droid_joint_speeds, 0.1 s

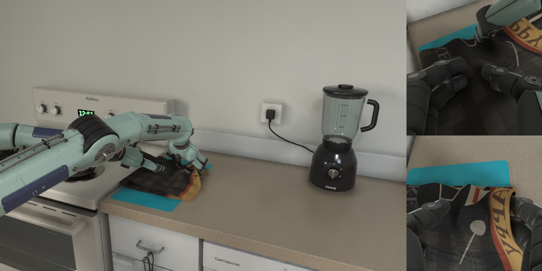R joints 14 64 7 40 -19 42 68, 945 -362 41, 64 14 -76, -1 -98 -19, 74, tips 0 -49 177, 15 48 178, -15 47 178. L joints -11 87 49 48 73 -37 -26, 883 -256 42, 75 -40 -52, -49 -87 -2, 22, tips 0 23 176, 15 -22 178, -15 -21 178. Torso joints 486. Camera -138 -862 569, 88 35 -32, 38 -93 1

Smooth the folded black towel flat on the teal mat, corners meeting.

[0.00, 0.02, 0.00, -0.04, 0.00, 0.03, -0.01, 0.50, 0.000, 0.000, 0.000, 0.000, 0.000, 0.000, 0.000, 0.000, 0.000, -0.01, 0.01, 0.00, -0.03, 0.02, 0.01, -0.03, 0.85, 0.000, 0.000, 0.000, 0.000, 0.000, 0.000, 0.000, 0.000, 0.000, -0.001]
